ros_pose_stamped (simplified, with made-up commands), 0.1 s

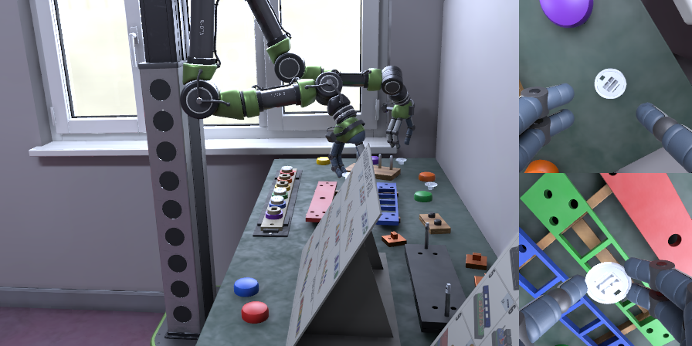R 421 -204 118, 0 0 -100, -80 60 0, 29, tips 0 -23 145, 12 23 146, -12 23 146. L 613 277 81, -2 -2 -100, 68 74 -3, 49, tips 0 34 145, 12 -33 146, -12 -33 146. Base. Camera 392 -1618 557, -15 94 -29, 99 14 -5
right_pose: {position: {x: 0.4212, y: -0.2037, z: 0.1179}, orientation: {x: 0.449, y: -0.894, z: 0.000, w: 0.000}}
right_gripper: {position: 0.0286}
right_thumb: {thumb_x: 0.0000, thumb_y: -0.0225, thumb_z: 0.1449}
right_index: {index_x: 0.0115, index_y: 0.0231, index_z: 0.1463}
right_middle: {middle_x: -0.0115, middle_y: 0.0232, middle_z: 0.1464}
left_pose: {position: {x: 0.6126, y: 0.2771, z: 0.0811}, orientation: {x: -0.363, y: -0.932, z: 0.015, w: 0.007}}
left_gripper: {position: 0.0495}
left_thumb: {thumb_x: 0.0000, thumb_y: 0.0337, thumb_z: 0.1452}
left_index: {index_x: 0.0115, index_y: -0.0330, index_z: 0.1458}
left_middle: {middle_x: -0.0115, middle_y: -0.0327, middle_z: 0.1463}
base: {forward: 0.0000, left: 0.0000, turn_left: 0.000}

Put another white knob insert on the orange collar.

right_pose: {position: {x: 0.4208, y: -0.2040, z: 0.1180}, orientation: {x: 0.449, y: -0.894, z: 0.000, w: 0.000}}
right_gripper: {position: 0.0135}
right_thumb: {thumb_x: 0.0000, thumb_y: -0.0139, thumb_z: 0.1423}
right_index: {index_x: 0.0115, index_y: 0.0163, index_z: 0.1444}
right_middle: {middle_x: -0.0115, middle_y: 0.0153, middle_z: 0.1444}
left_pose: {position: {x: 0.6156, y: 0.2805, z: 0.0463}, orientation: {x: -0.345, y: -0.939, z: 0.012, w: 0.004}}
left_gripper: {position: 0.0494}
left_index: {index_x: 0.0115, index_y: -0.0336, index_z: 0.1458}
left_middle: {middle_x: -0.0115, middle_y: -0.0330, middle_z: 0.1463}
base: {forward: 0.0000, left: 0.0001, turn_left: 0.000}
